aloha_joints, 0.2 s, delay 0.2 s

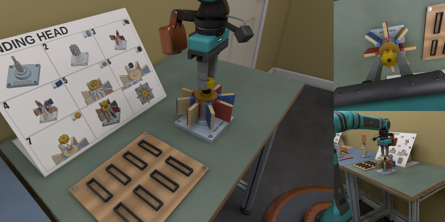R joints -45 -11 108 0 83 17, 404 346 135, 0 0 -100, -48 88 0, 35. Camera -6 640 408, 74 -33 -59, -43 -90 -4
[-0.791, -0.184, 1.878, -0.002, 1.447, 0.294, 0.32]

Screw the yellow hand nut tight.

[-0.791, -0.185, 1.880, 0.000, 1.448, 1.253, 0.00]
